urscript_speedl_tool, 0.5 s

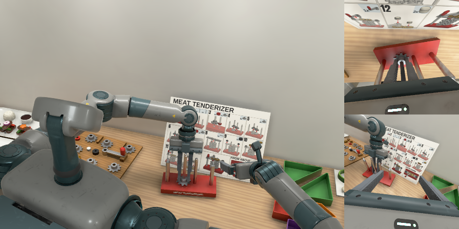R 270 941 1074, -14 54 83, 99 0 17, 128. L 75 1118 1182, -4 94 -34, 99 0 -11, 25. Base. Camera 1169, 1 57 82, 100 -2 0

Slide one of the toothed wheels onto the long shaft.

speedl(in_tool([0.000, 0.000, 0.000, 0.00, 0.00, 0.00]), a=5) # right
rq_move(0) # right
speedl(in_tool([0.003, -0.002, 0.006, 0.00, 0.00, 0.00]), a=5) # left
rq_move(255) # left
set_base([0.000, 0.000, 0.000])
